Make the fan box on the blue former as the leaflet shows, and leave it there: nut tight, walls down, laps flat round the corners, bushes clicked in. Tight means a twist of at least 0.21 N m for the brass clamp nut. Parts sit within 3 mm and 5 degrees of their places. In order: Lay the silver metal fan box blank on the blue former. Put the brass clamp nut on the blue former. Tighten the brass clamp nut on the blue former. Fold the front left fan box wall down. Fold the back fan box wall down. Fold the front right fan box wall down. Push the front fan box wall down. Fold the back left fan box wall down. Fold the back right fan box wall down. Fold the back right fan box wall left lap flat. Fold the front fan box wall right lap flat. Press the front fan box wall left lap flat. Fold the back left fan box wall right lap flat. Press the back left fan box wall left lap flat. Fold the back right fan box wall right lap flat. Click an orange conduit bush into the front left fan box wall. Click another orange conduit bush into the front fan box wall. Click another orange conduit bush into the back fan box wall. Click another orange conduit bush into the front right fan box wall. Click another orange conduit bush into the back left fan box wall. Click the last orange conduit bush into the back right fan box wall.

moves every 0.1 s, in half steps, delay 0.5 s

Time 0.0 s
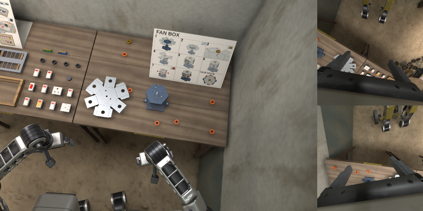C570 R506764288500600500402500478110e546734234 L409752299500600500402500479110e359730258

hold
R500496500 L500496500
R500486500e500486500 L500486500e500486500
R500472500e500470500 L500472500e499470501
R500458500e500458500 L500458500e500458500
R500448500e497452500 L500448500e504454499
R500446500e496452498 L500446500e506452497
R500454500e497456500 L500452500e501456499
R500458500e500458500 L500460500e500458500
R500460500e500460500 L500460500e499460501
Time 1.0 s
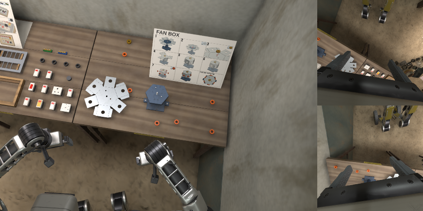C570 R506760288500600500402500478110e546731234 L409748299500600500402500479110e360727258

R500460500e500460500 L500460500e499460501
R500460500e500460500 L500458500e500458500
R500462500e500460500 L500462500e500458500
R500462500e500460500 L500462500e500460500
R500462500e500460500 L500462500e499460501
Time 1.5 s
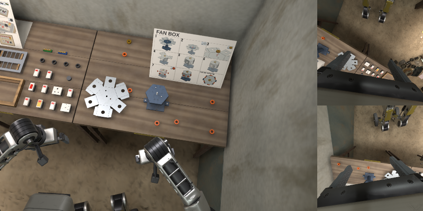C570 R506747288500600500402500478110e545719234 L409735299500600500402500479110e360715258

R500464500e503462500 L500464500e496462501
R500474500e505470503 L500476500e494468503
Re504486502 L500490500
hold
hold
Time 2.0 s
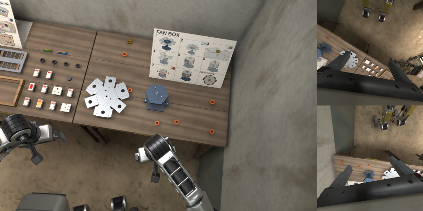C570 R506736288500600500402500478110e545708234 L409724299500600500402500479110e360704258

hold
L500498500
hold
R500500503
R500502506503500503500
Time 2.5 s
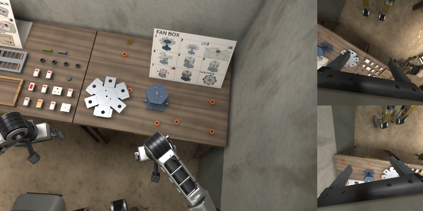C570 R506732288500600500402500478110e546702234 L409720299500600500402500479110e359698258

R499504511505500503500
R498508518510498505500
R496510525512498508500e507512499
R495510531514498509500e509514498
R496510538518496511500e511518501
R495512545522496513500e513524502
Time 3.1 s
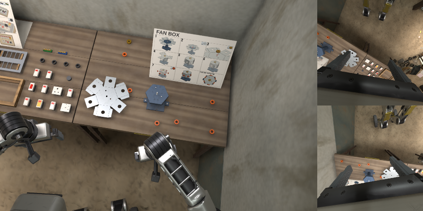C570 R506732289499600501402499478110e546702234 L409720299500600500402500479110e359698258

R493512549525494513500e514528504
R491510556529494514500e515532505
R488506562532494515500e515532505
R486504566533492516500e515536508
R486500569537490518500e515542511
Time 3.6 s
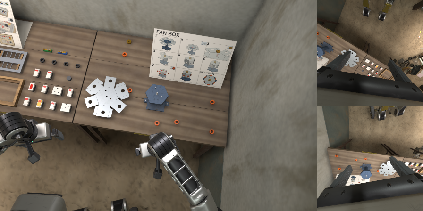C570 R505735296492599512403495476110e548706234 L409720299500600500402500479110e359698258

R483496571542490517500e516548509
R479490572544490517500e515550511
R473484572547488517500e513552512
R469476570552486516500e510554518
R465468566554486516500e509558519
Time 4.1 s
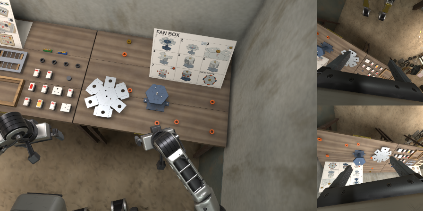C570 R502737311477590536406489468110e552714236 L409720299500600500402500479110e359698258

R460458560557484516500e504560526
R453450550560484516500e503560527
R450442540561482518500
R443434527564482518500e495562534
R441428512568482517500e490556533
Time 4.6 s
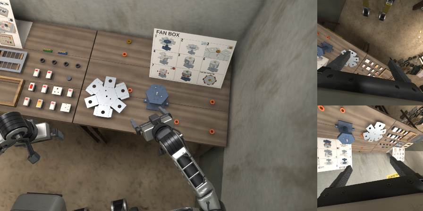C570 R496734330459564565412492454110e555727239 L409720299500600500402500479110e359698258

R441420497573482515500e487556533
R443414481580486512500e481552539
R451410466592492501500e478548538
R460414455603502489500e475540538
R469426453606516478500e477528537
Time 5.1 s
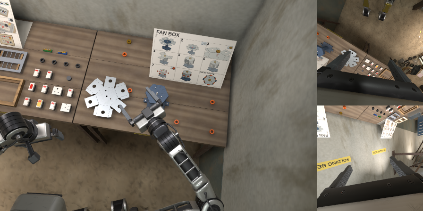C570 R483720342442515580420509440110e555743247 L409720299500600500402500479110e359698258

R466440447608524468500e477518537
R463456444605528468500e480514531
R457476439602528468500e478508533
R447492435604528466500e478504533
R439508434604526466500e477500534
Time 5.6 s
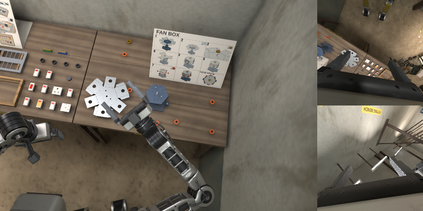C570 R470698337434455561425550456110e550756257 L409720299500600500402500479110e359698258

R433526434605522468500e477494534
R430544437604518466500e474496534
R431560441604514466500e475492533
R433576450601510466500
R437590460601506466500
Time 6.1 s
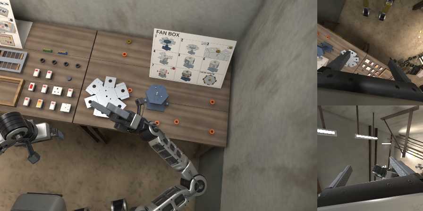C570 R459688321426435520446574540110e544759266 L409720299500600500402500479110e359698258

R444598470597500464500
R454604482594496464500e474480528
R465608494590492463500e479476524
R477608507586490461500e476478524
R488606519582486459500e477474523
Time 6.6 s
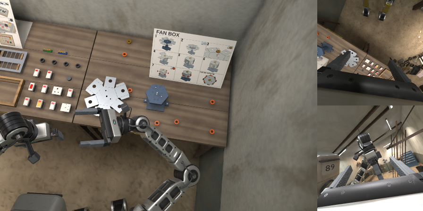C570 R440701305410462479472515595110e537757275 L409720299500600500402500479110e359698258

R498600528576484459500e475476523
R509590537572482457500e478476520
R517580543566482457500
R526570550561482457500
R533558551553482458500
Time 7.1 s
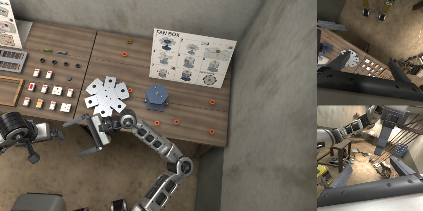C570 R429729301408519465461447575110e531753282 L409720299500600500402500479110e359698258

R538546552548482457500
R540536550543484459500
R538526549539486460500
R538516546533488462500
R540508542527490465500
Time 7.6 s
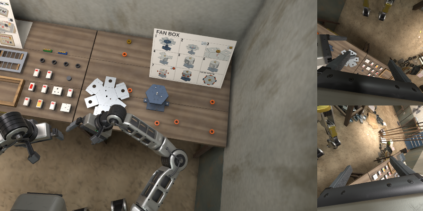C570 R432752311431569481428435524110e524747287 L409720299500600500402500479110e359698258

R539504538525490467500
R535500533522492470500e487488506
R531496529517494474500e487492506
R524494524515496478500e488490505
R520494520512496481500e494494503
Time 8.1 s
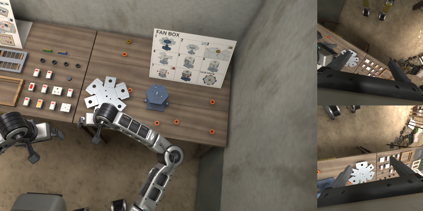C570 R442761324463593505407463491110e520740290 L409720299500600500402500479110e359698258

R518494514509498486500
R512496511505498490500
R507500505503498495500
R501500501
hold
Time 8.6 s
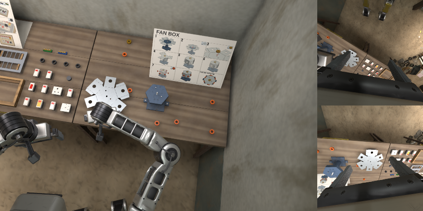C570 R451761333487597521402491480110e517737292 L409720299500600500402500479110e359698258

hold
R500500500 B501500498
B506500491
B513500481
B520499470
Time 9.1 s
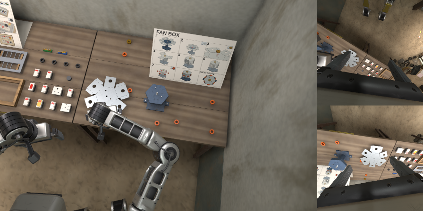C570 R454760335494597525402500478110e516736292 L409720299500600500402500479110e359697258

R503502503 L501502504 B527499459
R504500502500502500500 B533499450
B538498442
L501500501 B543497435
B547497429
R503502500 B550497424
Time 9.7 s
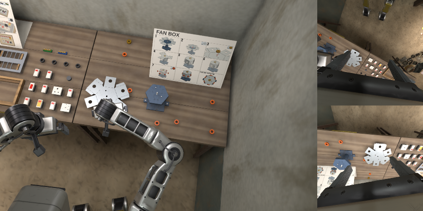C570 R462760340496597526401500485110e520736292 L415720306500600500401500485110e361697267

L501500501 B552496421
B553496419
B552496420
B551496421
B550496424
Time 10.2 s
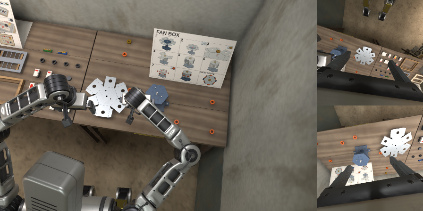C570 R492760351502597526400500509110e536736291 L438720330500600500400500509110e376697302

B547497429
B543498435
B538498442
B533498450
L499500499 B527499459
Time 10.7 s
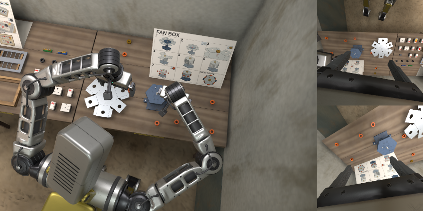C570 R531760355510597524407500538110e556736285 L474720350500600500407500538110e406697342

R497500500 B520500469
R496498501 B513500480
B506500491
R499498501 L497498500
hold
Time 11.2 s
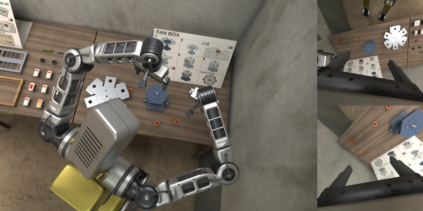C570 R561760350515597522418500557110e570736276 L504720358500600500418500557110e438697366

hold
hold
hold
hold
L491506502497494503500
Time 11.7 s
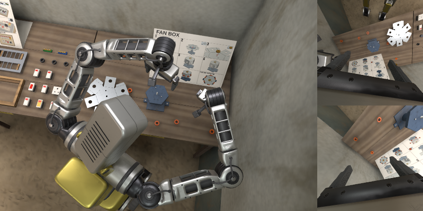C570 R567760349516597521421500561110e574736273 L510720359500600500421500561110e447697372

L481518506491486505495e482500513
L462538512482470510500e462508529
L441556518472456514500e443526551
L423574525464444516500e418550570
L413586532460440515500e395566575
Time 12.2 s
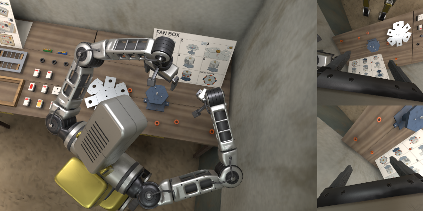C570 R567760349516597521421500561110e573736273 L510720359500600500421500561110e447697372

L409592533460442509500e377576567
L407594534461448505500e365582550
L409594536466452501500e362580529
L410596537469456498500e359578508
L411596539470458497500
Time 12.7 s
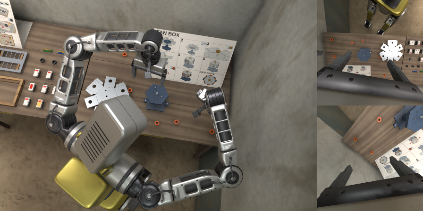C570 R567760349516597521421500561110e573736273 L496734364493597476404501528105e434703382

L411596542472460496500
L411596542475464493500
L411596542478464490500
L414596542478466490500
L415598543479466489500
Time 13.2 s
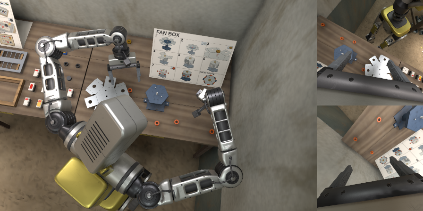C570 R567760349516597521421500561110e573736273 L471759373511583446402501482105e399724393

L415600543482468489500
L415600543484468488500
L417600542484470488500
L421600541485470486500
L434594535489476488500
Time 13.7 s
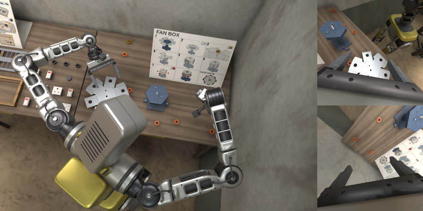C570 R567760349516597521421500561110e573736273 L448785384537567436414500450105e369741382

L450582528492482491500
L471556518496488496500
L484534509499494499500
L494514503
L497504500500500500500
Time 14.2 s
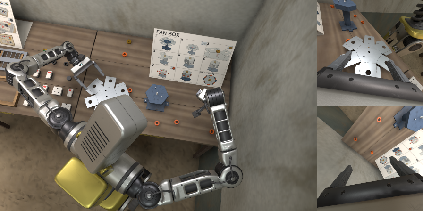C570 R567760349516597521421500561110e573736273 L426812396563551441432500427105e360745375

hold
hold
L506504497
L510510493
L516518485e509500510
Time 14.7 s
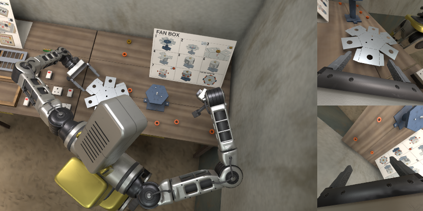C570 R567760349516597521421500561110e573736273 L420823399569547445437500422105e364750378

L521522481
L524520482
L521518481
L521516484
L518512487
L513508491
